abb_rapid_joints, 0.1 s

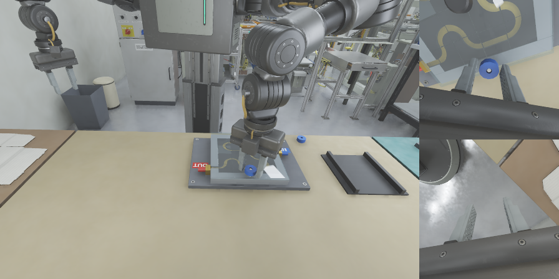R joints 116 51 -126 130 -68 2 -86, 405 -340 994, 0 0 -100, 94 -33 0, 45. L joints 93 41 -113 97 -69 0 -52, 524 326 907, 0 0 -100, 29 96 0, 37. Torso joints 784. Base. Camera 924 325 1265, -79 -22 -57, -28 96 2
T_ROB_R: MoveAbsJ [115.5,50.8,-125.7,130.0,-68.2,2.5,-85.8], vmax, fine, tool0;
T_ROB_R: g_MoveTo 45.1;
T_ROB_L: MoveAbsJ [93.3,40.9,-112.7,96.8,-69.4,0.0,-51.7], vmax, fine, tool0;
T_ROB_L: g_MoveTo 37.0;
Set_torso [784.2];
Set_base [0.0,0.0,0.0];

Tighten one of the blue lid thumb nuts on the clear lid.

T_ROB_R: MoveAbsJ [115.7,50.7,-125.8,130.1,-68.2,2.6,-85.8], vmax, fine, tool0;
T_ROB_L: MoveAbsJ [91.8,41.4,-109.8,96.5,-71.5,-0.7,-21.2], vmax, fine, tool0;
Set_torso [783.3];
Set_base [0.1,0.0,0.0];
